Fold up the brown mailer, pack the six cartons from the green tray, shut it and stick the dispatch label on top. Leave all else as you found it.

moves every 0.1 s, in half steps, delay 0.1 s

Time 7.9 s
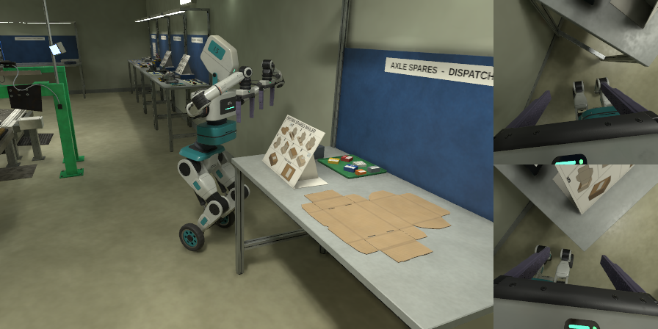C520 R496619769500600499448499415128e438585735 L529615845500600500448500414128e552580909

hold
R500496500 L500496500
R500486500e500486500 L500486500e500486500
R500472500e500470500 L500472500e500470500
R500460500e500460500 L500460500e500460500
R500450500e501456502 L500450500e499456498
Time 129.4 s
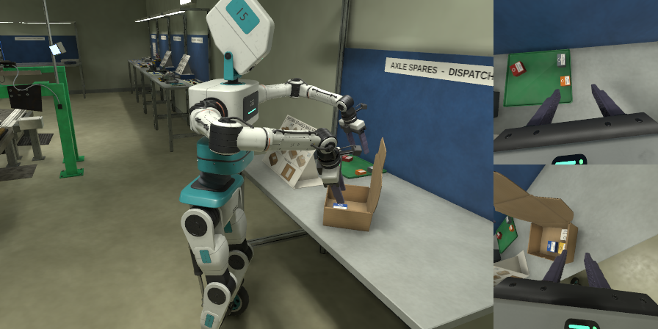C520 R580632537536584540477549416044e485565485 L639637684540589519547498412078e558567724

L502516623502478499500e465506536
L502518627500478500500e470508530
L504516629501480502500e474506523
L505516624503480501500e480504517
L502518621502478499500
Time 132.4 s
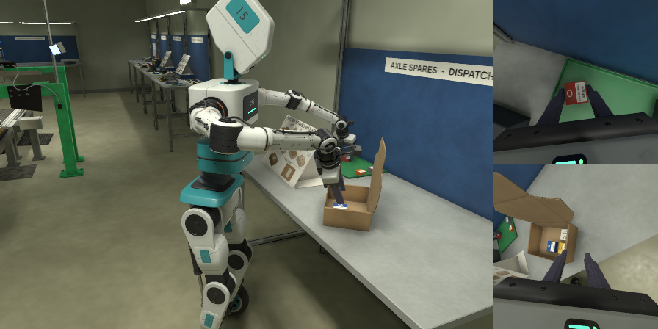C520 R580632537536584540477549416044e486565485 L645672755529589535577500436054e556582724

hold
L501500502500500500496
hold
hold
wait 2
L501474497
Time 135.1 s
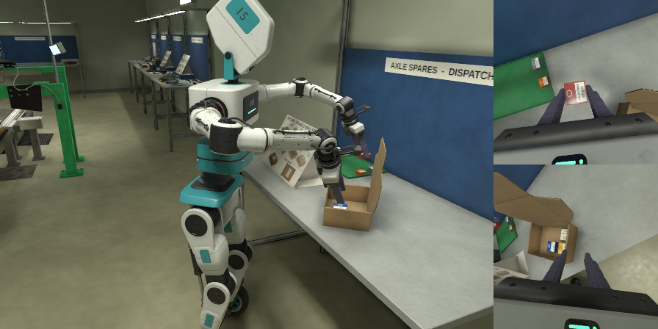C520 R580632537536584539477549416044e485566485 L635635655545589509519500402052e565564713

L453512376498524501500
L456514378499524503500
L462512376500526500500
L460516376500526500500e521508418
L458518379498524501500e516510417
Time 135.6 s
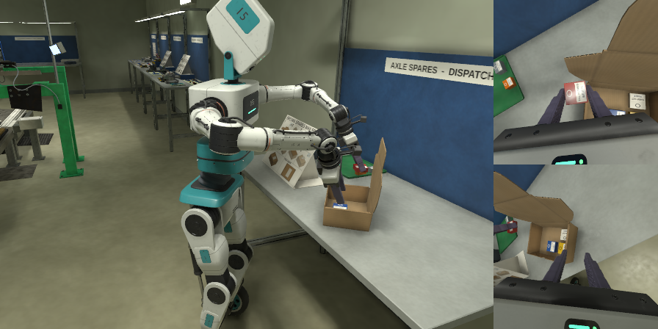C520 R580632537536584539477549416044e486565485 L622639621546589499496501400052e573566694

L459520381498526501500e511510419
L461528387497526499500e507514420
L475554420499516498500
L493574456
L504584484498502501500
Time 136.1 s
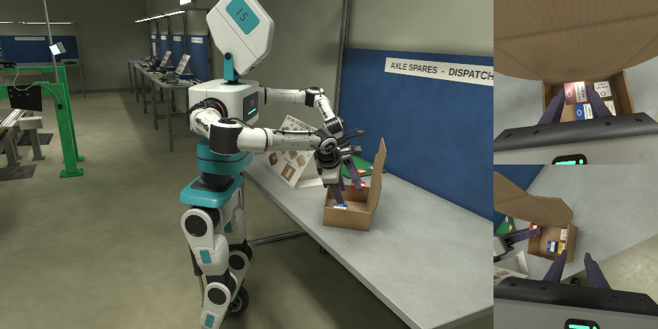C520 R580632537536584539477549416044e485565485 L612648591544589489475501403052e576571672

L505584496
L507574502e494538487
L505562503e494530487
L503540503e496520495
L499524504500500500515
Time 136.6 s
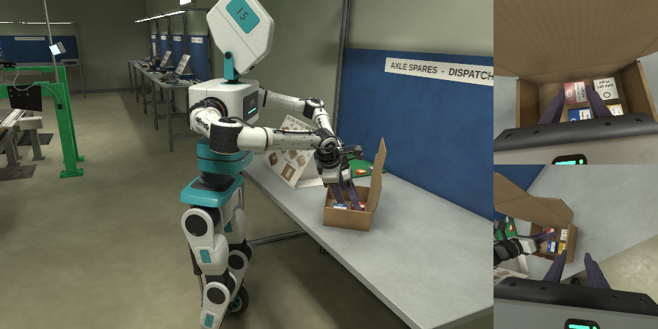C520 R580631537536584539477549416044e486565485 L613669588544589488474500403052e574582667

L501510502500500500506
hold
hold
L498496501
L499470503
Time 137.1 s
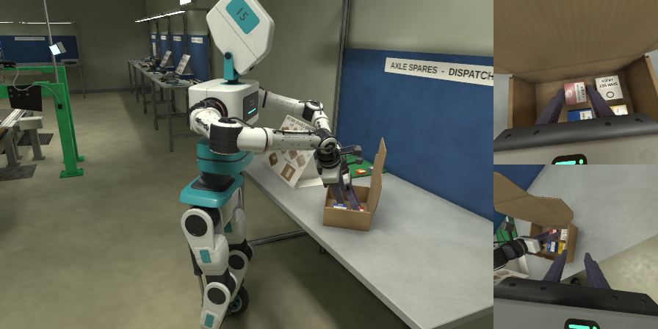C520 R580632537536584540477549416044e485565485 L614672589544589488474500403058e574584667

L498436501
L494404500e509448514
L489386505500498500500e508436519
L487388533500496500500e506436540
L490400564502492499500e501442565
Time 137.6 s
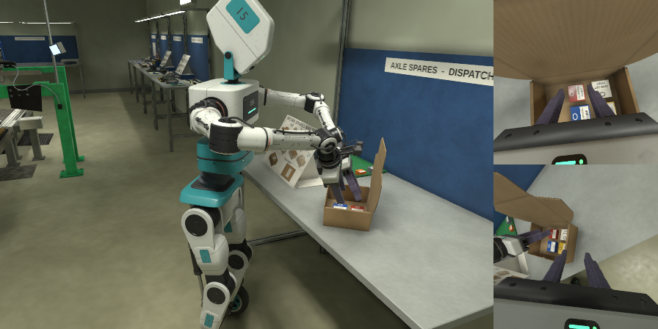C520 R580632537536584540477549416044e486565485 L612652589544589488474500403058e576574671

L494416590502488499500e494450583
L495428606499486498500e487462594
L496440614502486499500e479468601
L496440614502486499504e471470597
L498442614502484499500e464474595
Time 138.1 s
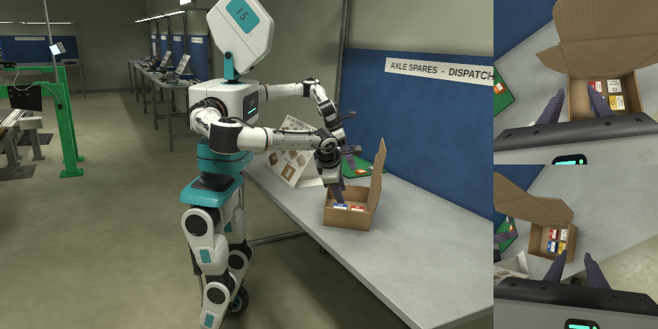C520 R580631537536584540477549416044e485565485 L610629613547588492484500401058e573561694

L501438611501484497500
L501436611501484497500
L499436613502486499504
L501440617502484499497
L507448617502484499500
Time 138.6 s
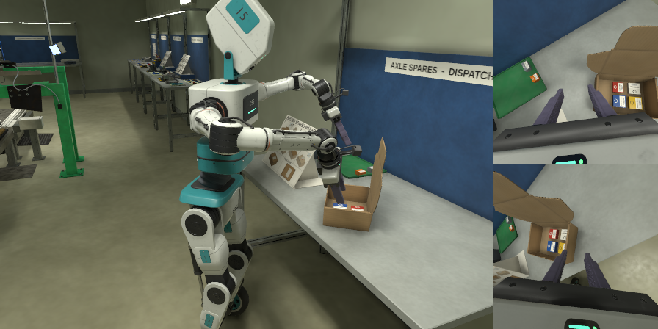C520 R580632537536584540477549416044e485565485 L609614641550587498496500400062e561556719

L528478611502484499500e447508558
L555514604501482497500e459514542
L576544590501482497500
L586560576501484497500
L586568570501484497500
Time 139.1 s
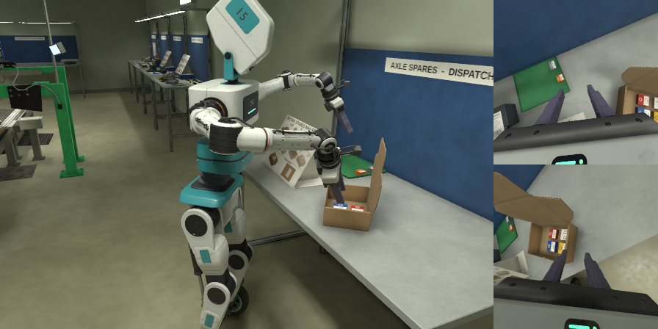C520 R580632537536584540477549416044e485565485 L620610673550586507513500401059e548559733

L584570568501486496500
L586570568501486496500
L588568567501486496500
L587568563501486496500e529514472
L584570562501486496500e537516463
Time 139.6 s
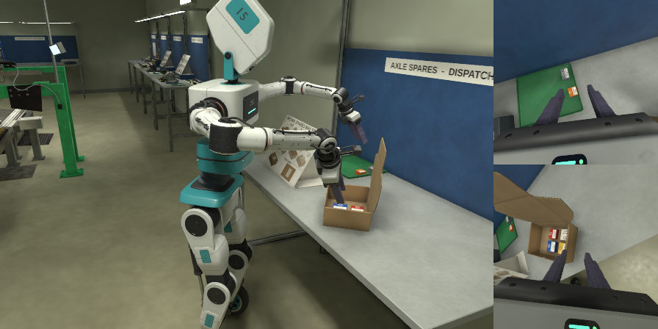C520 R580632537536584539477549416044e485565485 L644628692551585514526500404059e552565730

L580574563501486496500e538522459
L573582559501486496500
L548578542
L522566518
L508538506
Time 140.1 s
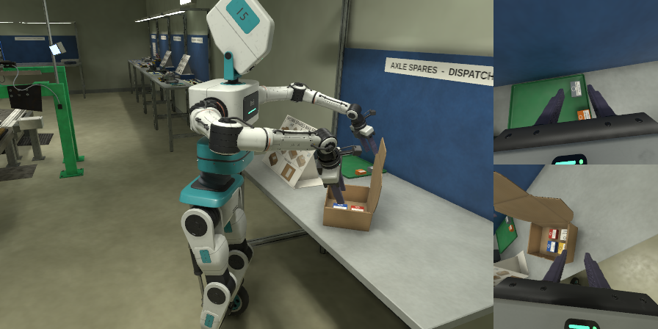C520 R580632537536584539477549416044e485565485 L663649707550584520538500407059e562572719

hold
hold
L499500498
hold
hold
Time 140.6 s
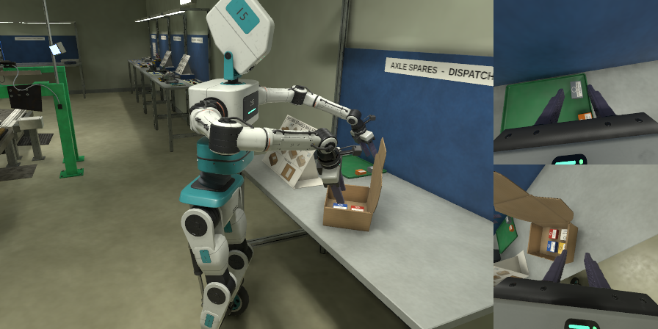C520 R580632537536584539477549416044e485565485 L664654708551584520537500407059e562574718

L505514503500500500496
L509530503
L512546505
L513554507500502500500
L510550505500502500497
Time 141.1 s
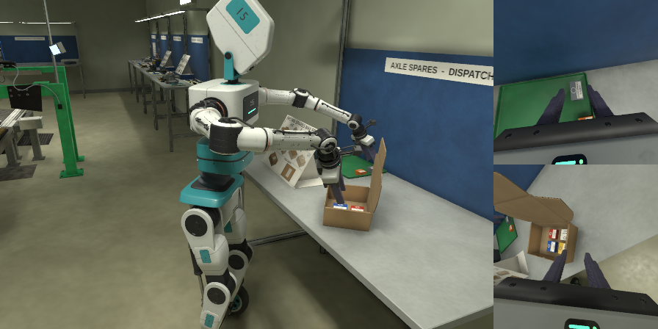C520 R580632537536584539477549416044e485565485 L666662709551584520537500407055e564578715

L508542504
L507532502
L506522500500500500496
L503514501
L500510500500500500496
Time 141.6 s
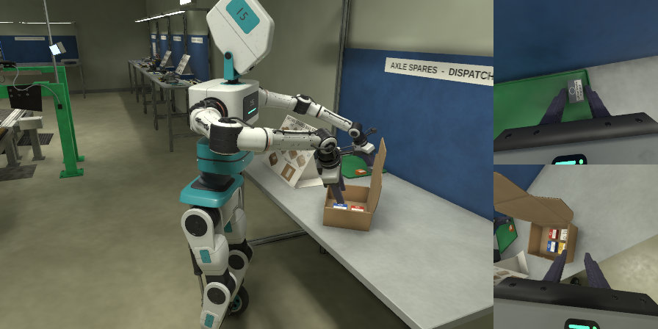C520 R580632537536584539477549416044e485565485 L668671710551584520537500407048e566584709

hold
L500502500499500498496
hold
L498500501500500500496
hold
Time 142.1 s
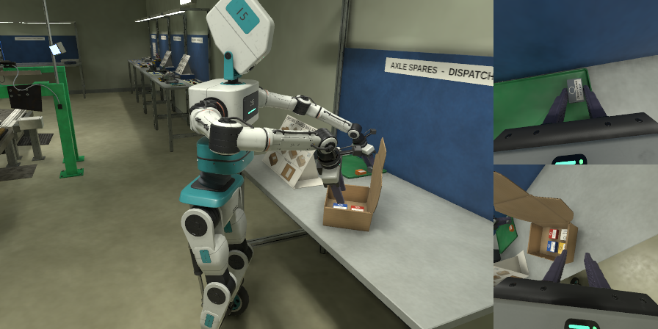C520 R580632537536584540477549416044e485565485 L668672710551584520536499407036e566585709

L500500500500500500496
hold
L500500500500500500496
L500500500500500500505
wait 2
L499474498
L499444498e496462522
L497416499
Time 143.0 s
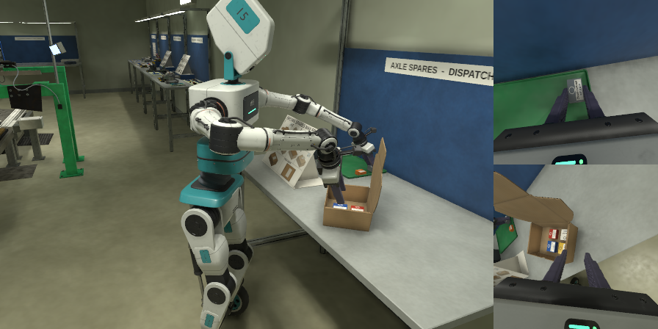C520 R580632537536584540477549416044e485565485 L668668710551584520536500407035e566584710

L489402497
L464402484501506502500
L436410470501510502500
L419416460500512500500
L411422454501514502500
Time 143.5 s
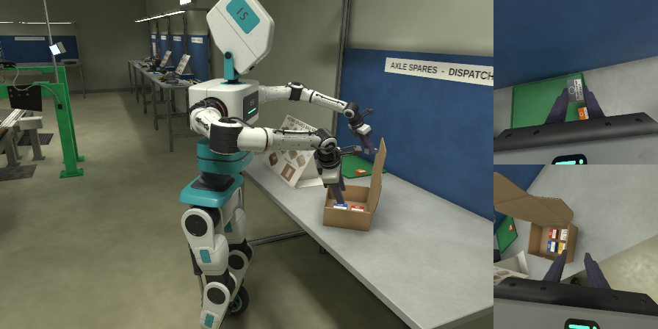C520 R580632537536584540477549416044e486565485 L660645706552584518533500406035e558571723

L406424454501516502500
L404424452501516502500e447478544
L404426454501514502500
L406432452503514503500
L410444440503516503500
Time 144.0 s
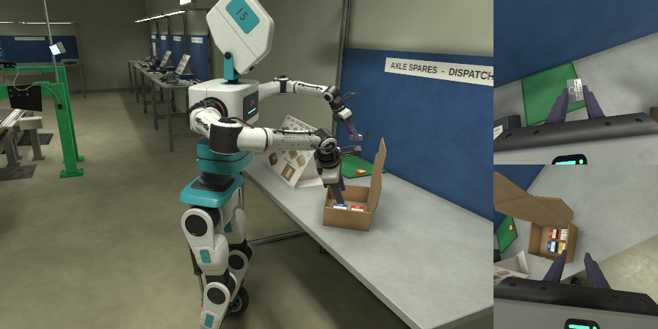C520 R580632537536584540477549416044e486565485 L632622692555583511518501402035e543565738

L417456421501516502500
L427478399501516502500
L435496384501516502500e546478465
L441510378501514502500
L443514377501514502500
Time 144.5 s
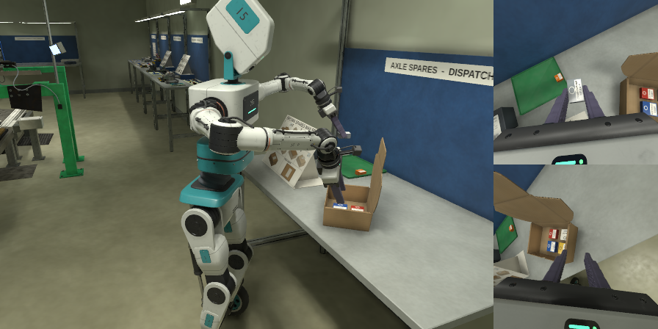C520 R580632537536584539477549416044e485565485 L611614667555583504504502400035e545562736

L451520375501516502500
L463528375501518502500e572490409
L491542381500518500500e564496403
L516556388500516500500
L532566394500516500500
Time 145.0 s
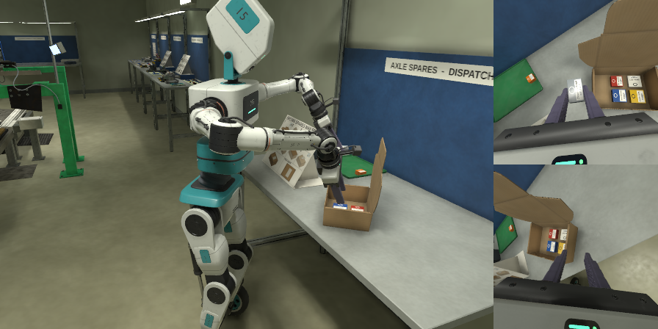C520 R580632537536584539477549416044e486565485 L603623633555584498489504401035e565558713

L540570400500516500500
L544574405500516500500
L544578411499516498500e521540426
Re502500499 L535586437497512499500e512542444
L523590468e504546465
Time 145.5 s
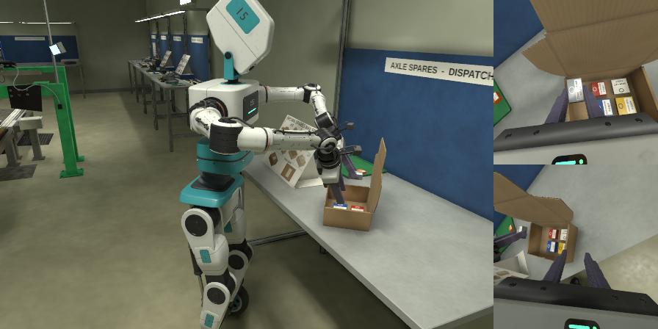C520 R580632537536584539477549416044e486565485 L613643607554584491475506403035e575568688

L513590488e499552477
L508588498e497548484
L505578503
L505562503
L503542503
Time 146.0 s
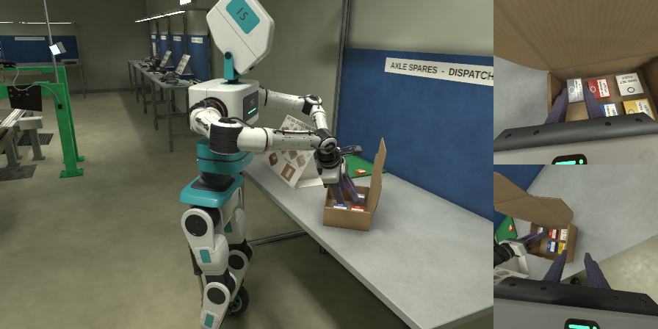C520 R580632537536584539477549416044e485565485 L616667604554584490474505403035e575580681

L501526502500500500515
L498512501500500500507
hold
hold
hold
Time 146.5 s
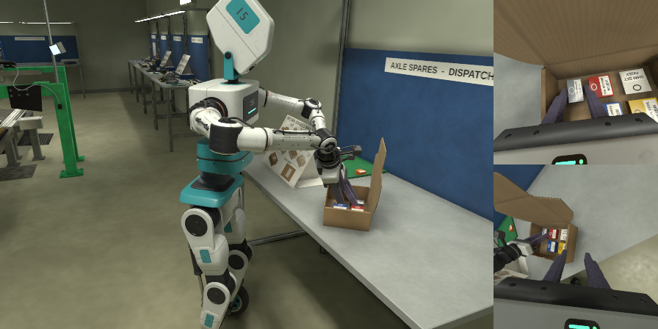C520 R580632537536584539477549416044e485565485 L616672604554584490474505403043e574584680

L501500502500500500496
L501494502
L500468500
L498434501e506458513
L492402502e507444515
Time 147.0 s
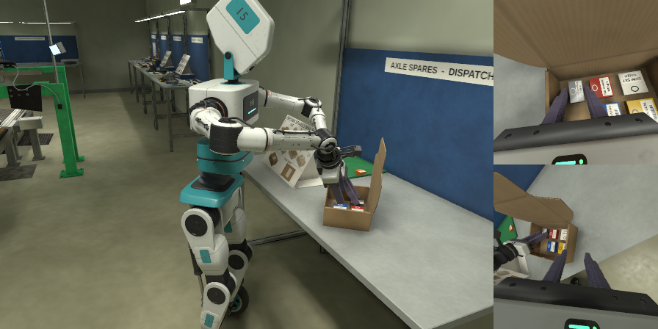C520 R580632537536584540477549416044e485565485 L616666604554584489474504403045e574583681

L492386509500498500496e503440524
L505400538501492502500e498446540
L524428572500486506520e492458561
L540456601499480509500e481472575
L547472617499476509500e475482583
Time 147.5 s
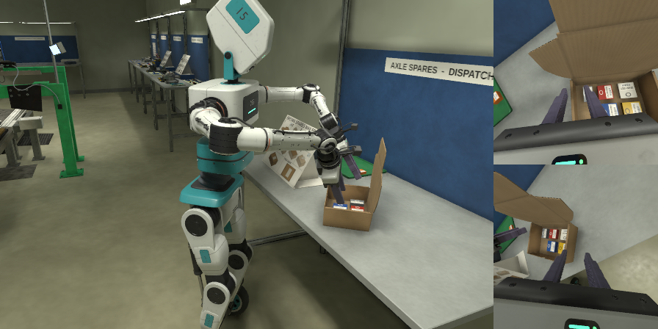C520 R580632537536584540477549416044e485565485 L617643613553584492480504402042e574568691

L550480621498476507500e472490578
L550482621498474507500e472490565
L549482619499474509500
L547482619499476509500
L547486624499474509500
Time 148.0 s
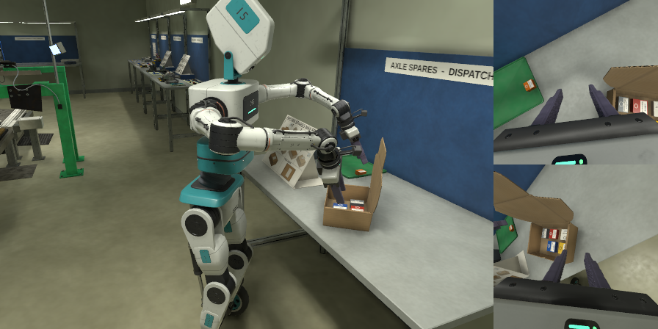C520 R580632537536584540477549416044e485565485 L631636645547588502503501400066e566565711

L545494624499472509500e477494534
L534514623498474507500
L523534623500476506500
L516554619498476507500
L512566607498476507500
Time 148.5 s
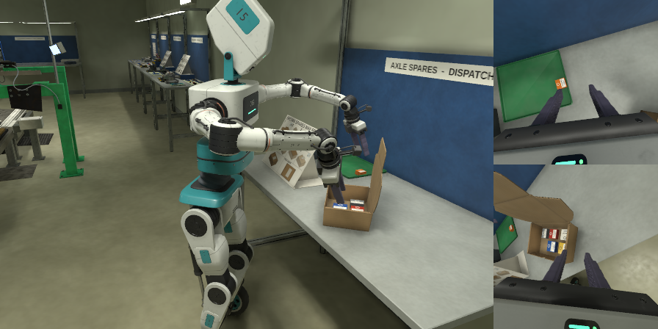C520 R580632537536584540477549416044e485565485 L642640683537592511529500404066e559566722

L507570569499484504500
L501564531e503514497
L499538509502500499500
hold
L499500498
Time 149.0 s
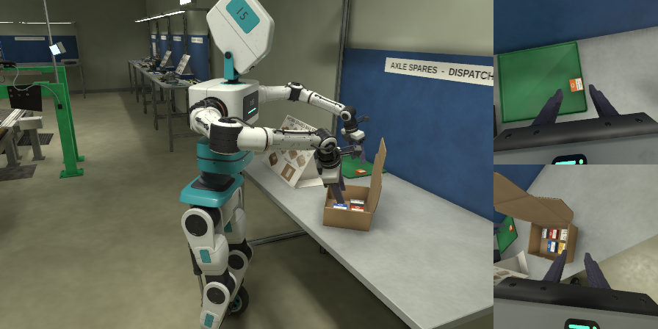C520 R580632537536584540477549416044e485565485 L643655696533593513537500407066e558571724

hold
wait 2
L509516501500498500496
L518536505500496500500
L523554507500496500500
L525558507499494498496
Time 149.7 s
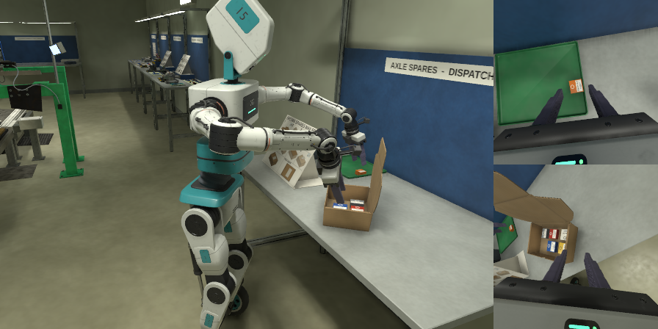C520 R580632537536584539477549416044e486565485 L644657696533593514538500408065e559573722

L518546505
L511530501500500500496
L504518501
L500512500500500500496
hold
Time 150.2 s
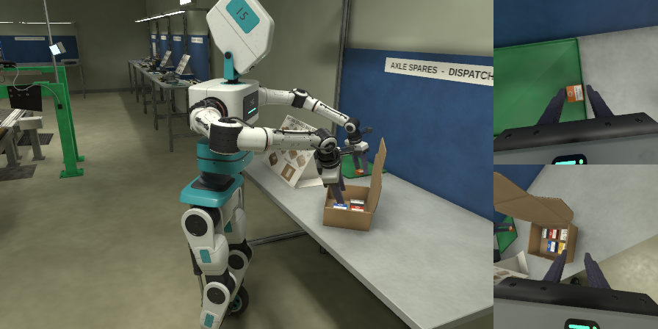C520 R580632537536584539477549416044e486565485 L649669697533593514541500409054e563578716

L500502500502500499496
hold
L500500500500500500496
hold
L500500500500500500496
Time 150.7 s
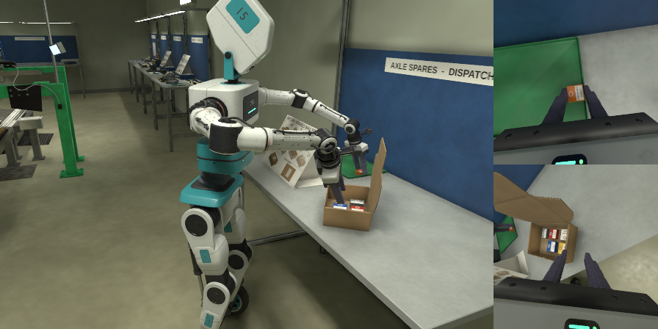C520 R580632537536584540477549416044e486565485 L649670697533593515541500409042e563579716

hold
L500500500500500500496
hold
L500500500500500500496
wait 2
L499474498
L499446498
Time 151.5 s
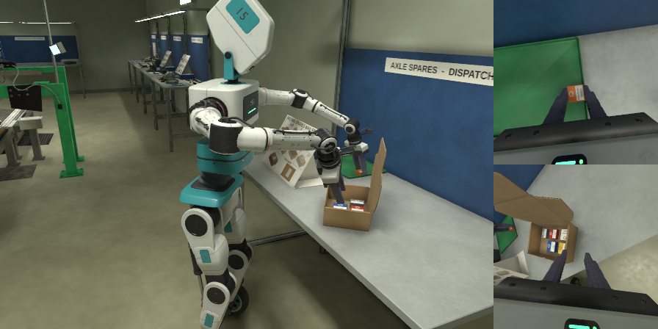C520 R580632537536584539477549416044e486565485 L648670697532593515541501409039e563579716

L497420497
L491408490e489458520
L472414463500508500500e486460523
L452428431500518500500e484470524
L435442413503522501500e484476517
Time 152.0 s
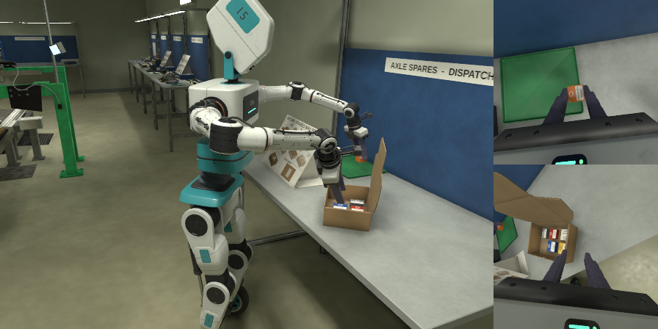C520 R580632537536584540477549416044e486565485 L644648691534593514537500407039e560570722

L427450405503524501500e492478509
L426458402501524502500e501482497
L429464400501524502500
L435480392503524501500
L440496387503526501500
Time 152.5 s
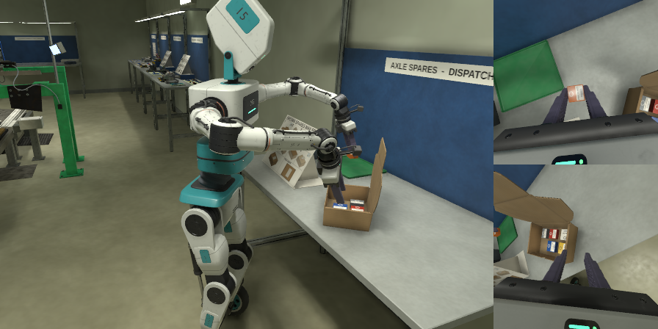C520 R580632537536584540477549416044e486565485 L625635665537593507515502401039e558564723

L443510384501526502500e535496450
L448518386501524502500e539496436
L449522384501524502500e539502429
L446524381501524502500e538508419
L445522383502524499500e533512418
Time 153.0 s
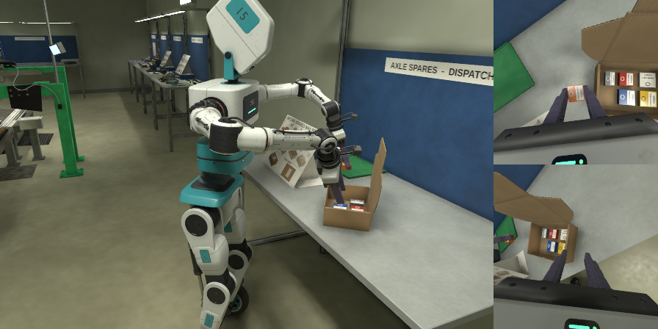C520 R580632537536584539477549416044e486565485 L610639633536593501492504400039e568564708

L447526391502524499500e527514418
L462544411500520500500e519520427
L480564437498514501500e510530445
L498580465
L509586487
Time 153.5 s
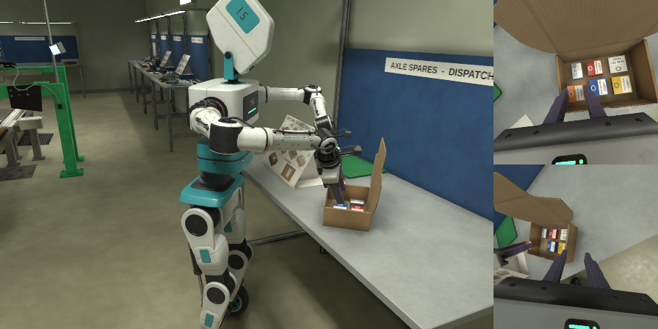C520 R580632537536584539477549416044e486565485 L600652609536593496475505403039e575569686

L510578497
L506564500
L503542501
L501526504500500500514
L501512502500500500507
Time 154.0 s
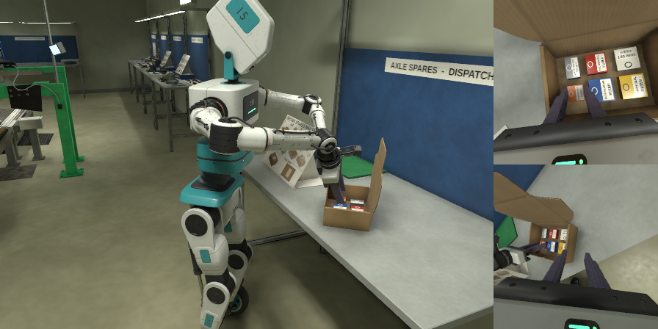C520 R580632537536584539477549416044e486565485 L601669608536593495475505403039e575580683

hold
hold
hold
L500500500500500500496
R501502502500500500496 L500496500
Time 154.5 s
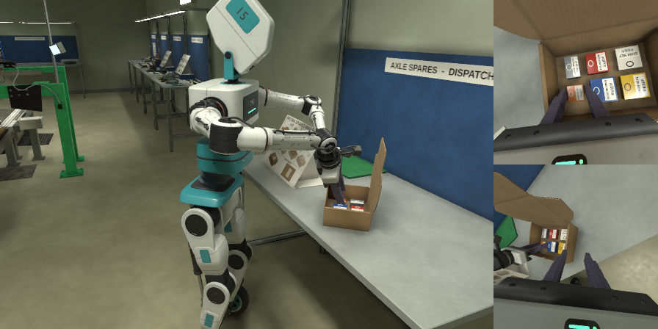C520 R580632537536584539477549416044e486565485 L601670608536593495474505403047e574581682

R508508512492500500500 L500478500e503484501
R518516524484500501500 L499458503e504472505
R530524537475502501500 L495440504500500500496e503466510
R536530543470502503500 L492426502e502458514
R537532545465502502500 L500424508500500500496
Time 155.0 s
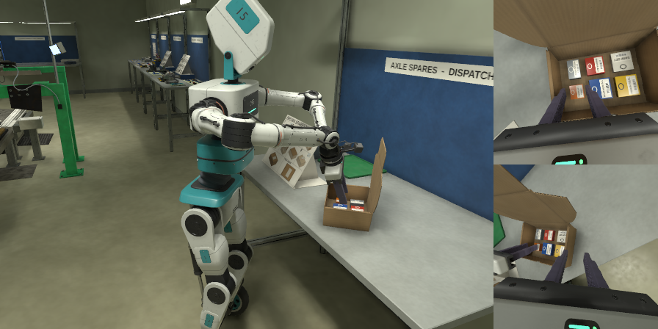C520 R585636543535590527476537410040e494563488 L600659608536593495474505403049e575576684

R535534546465502502500 L511432515501500502500
R536532548467502502500 L534456529497500503496
R533532546467502502500e586482580 L557480541495500504496
R529526539473502500500e569488573 L558494539495500504496
R522516529479500500500 L544496526497500503500
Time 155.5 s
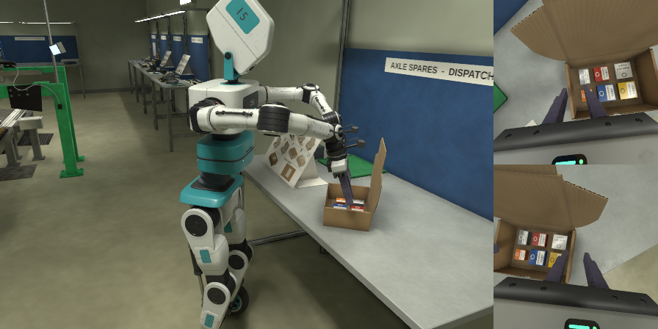C520 R595645556533594497474506404040e518558506 L609647616534594492474502403040e574568693

R510508514 L523498512
R503502503497500499500 L507498502
hold
R500500500500500500500
hold
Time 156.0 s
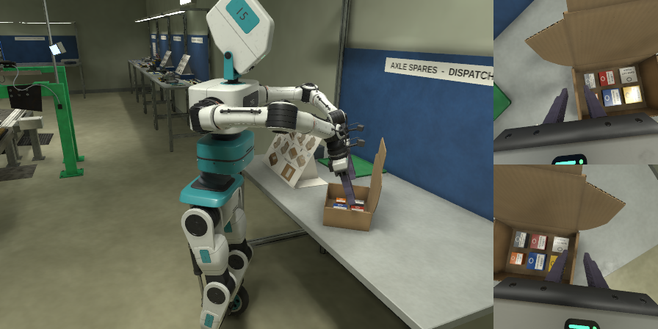C520 R597647558533594490473499404040e525558514 L613646618533594491474500403040e573568696

L500500500498500501500
L500500500
L500500500500500500500
R500502500 L500504500
R499516498 L500516500
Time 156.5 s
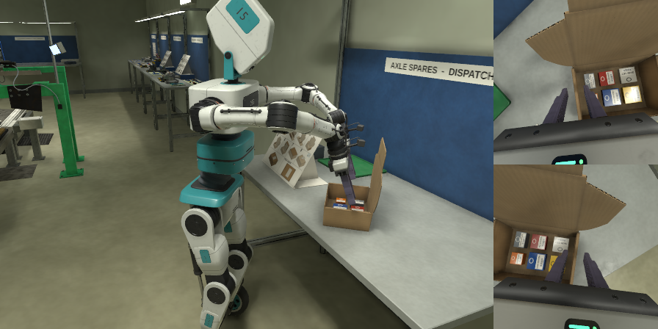C520 R597647558533594490473499404040e525558514 L613646618533594491474500403040e573568696

R497534499 L497534499
R498552501 L497552499
R500560500 L498560501
R501554502 L498554501
R500540500 L498542501e501512491
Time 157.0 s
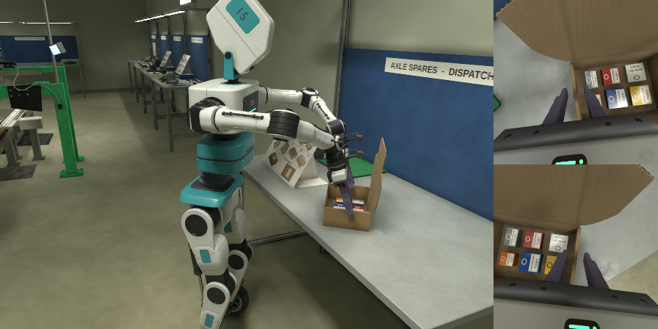C520 R597659558533594490473499404040e526564515 L613658618533594491474500403040e573574695

R500520500 L498522501e501506496
R500506500 Le500500500
L500500500500498500500
R500500500500500500460 L500500500500498500460
hold
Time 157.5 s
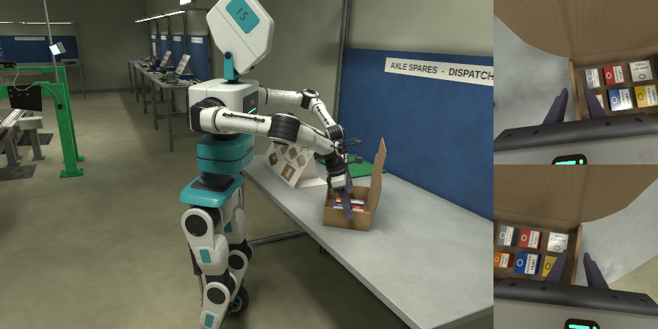C520 R597662558533594490473499404040e527567516 L612662618533594491475500403040e573575694

hold
hold
hold
hold
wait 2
R501498502 L499498498
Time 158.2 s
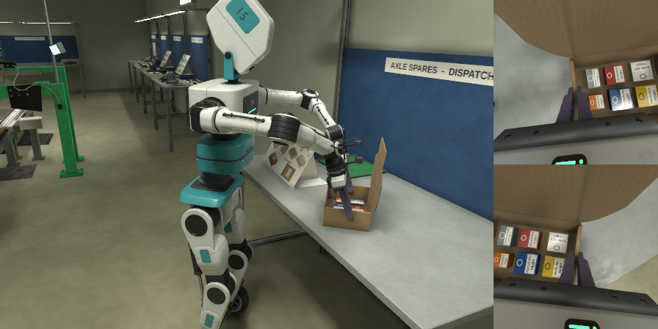C520 R597662558533594490473499404008e527567516 L612662618533594491475500403009e573576694

R501494502 L499494498
R501488504 L499488498
R501480504e501482502 L501478497
R501474502 L501474497
R501476502 L501476497
R501482502 L501482497
